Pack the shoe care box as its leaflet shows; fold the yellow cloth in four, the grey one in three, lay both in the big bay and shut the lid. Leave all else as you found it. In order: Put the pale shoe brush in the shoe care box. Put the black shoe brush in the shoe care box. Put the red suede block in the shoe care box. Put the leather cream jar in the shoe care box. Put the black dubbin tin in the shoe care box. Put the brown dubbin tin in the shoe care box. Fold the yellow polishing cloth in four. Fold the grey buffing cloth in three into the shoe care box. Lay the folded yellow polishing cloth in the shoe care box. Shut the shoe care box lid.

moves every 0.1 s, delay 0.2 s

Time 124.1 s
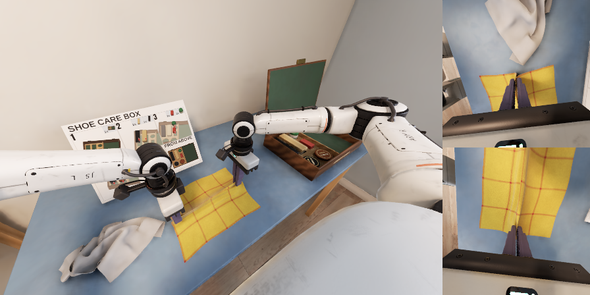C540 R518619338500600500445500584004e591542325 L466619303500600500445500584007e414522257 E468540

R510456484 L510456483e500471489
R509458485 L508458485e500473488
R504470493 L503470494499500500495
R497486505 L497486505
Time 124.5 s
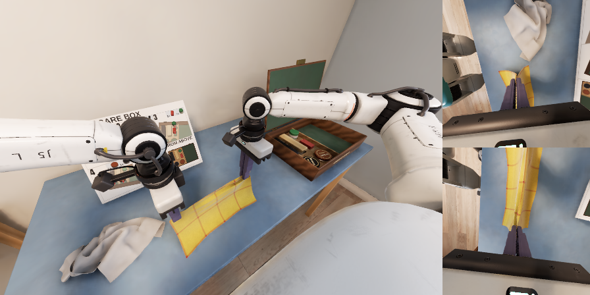C540 R522602332500600501445499584003e596538322 L470602297500600501445499584004e414513253 E468540

R488505517 L489505517
R483520526 L484520525
R481525529 L481525529
R481523530e480504510 L480524530
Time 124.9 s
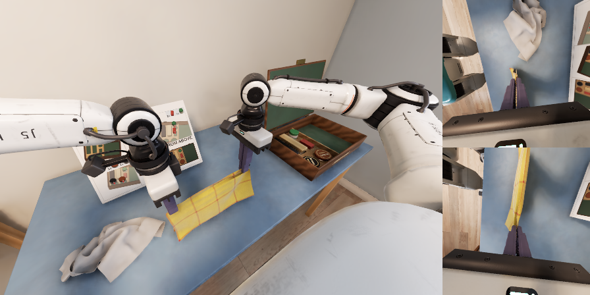C540 R518600338501600499445501584003e591537325 L466600302500600499445501584003e414513253 E468540

R481523530e478504510 L481523529
R481523529e478506509 L481524529
R483525527 L483525527
R484525525 L484525524
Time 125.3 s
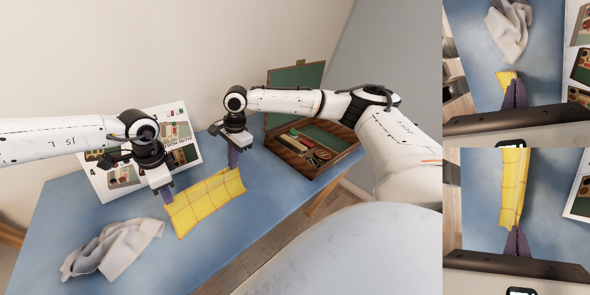C540 R511610349501600499445501584003e584539328 L459610314500600499445501584003e414520257 E468540

R485526523 L485525523
R486526522 L486525522
R488521519 L488521519
R491516515501500501523 L491516514501500500524
